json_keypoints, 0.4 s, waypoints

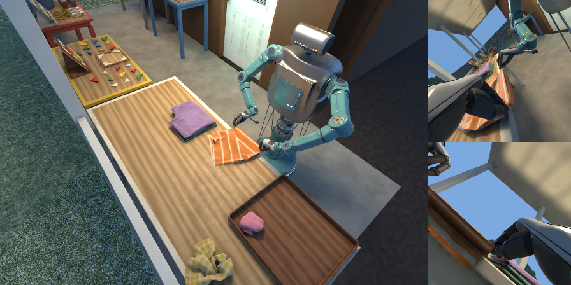R 463 -129 825, 91 9 -41, 41 4 91, 0, tips 16 47 124, 22 52 126, 4 44 121. L 469 158 842, 4 -25 -97, -16 95 -25, 0, tips 14 -44 124, 20 -42 123, 9 -56 129. Base. Camera 1286 649 1970, -40 -49 -77, -80 60 4
{"right": {"points": [354.4, -140.7, 874.2, 459.2, -129.8, 815.8, 467.4, -129.0, 834.1], "thumb": [16.4, 46.6, 124.1], "index": [21.6, 52.5, 126.1], "middle": [4.1, 44.5, 121.1]}, "left": {"points": [464.3, 187.2, 958.1, 467.5, 167.3, 839.4, 470.8, 148.3, 844.4], "thumb": [13.7, -44.2, 123.9], "index": [20.2, -42.4, 122.7], "middle": [9.3, -55.9, 128.5]}, "base": [0.0, 0.0, 0.000]}

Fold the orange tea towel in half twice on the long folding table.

{"right": {"points": [361.0, -134.7, 909.5, 458.0, -124.8, 838.9, 468.3, -123.7, 856.0], "thumb": [18.5, 73.3, 110.5], "index": [18.8, 30.9, 115.6], "middle": [4.4, 43.0, 120.4]}, "left": {"points": [463.6, 190.9, 975.9, 466.9, 171.2, 857.1, 470.2, 152.1, 862.1], "thumb": [18.9, -71.7, 110.6], "index": [18.6, -29.9, 116.1], "middle": [5.0, -39.6, 120.2]}, "base": [0.1, 0.0, 0.000]}
